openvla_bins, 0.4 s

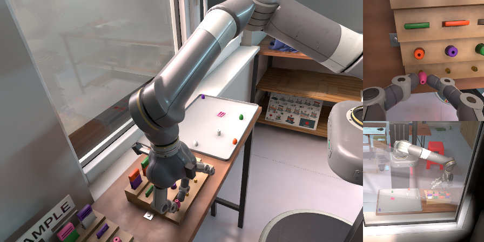R -11 196 602, 12 80 59, 58 -53 61, 11, tips 0 -19 176, 30 117 163, 0 15 178, -30 117 163. Camera 552, -8 -82 -56

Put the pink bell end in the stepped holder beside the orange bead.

127 131 129 128 128 128 0 128 128 128 128 128 128 128 128 128 128 128 128
